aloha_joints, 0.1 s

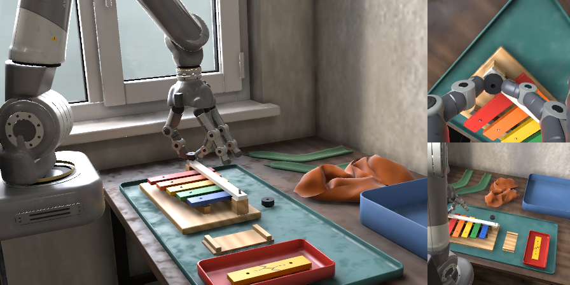R joints 22 9 46 128 -23 54 63, 420 146 847, 0 0 -100, 68 -73 0, 21, tips 0 -31 175, 30 103 174, 0 13 175, -30 99 175. Torso joints 605. Camera 22 -1067 1197, 34 91 -25, 93 -36 -5
[0.379, 0.153, 0.807, 2.241, -0.398, 0.934, 1.101, 0.14, 0.000, -0.031, 0.175, 0.030, 0.103, 0.174, 0.000, 0.013, 0.175, -0.030, 0.099, 0.175, 0.605]

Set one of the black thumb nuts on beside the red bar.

[0.343, 0.138, 0.762, 2.249, -0.375, 0.929, 1.361, 0.04, 0.000, -0.015, 0.171, 0.030, 0.107, 0.170, 0.000, -0.010, 0.163, -0.030, 0.099, 0.175, 0.605]
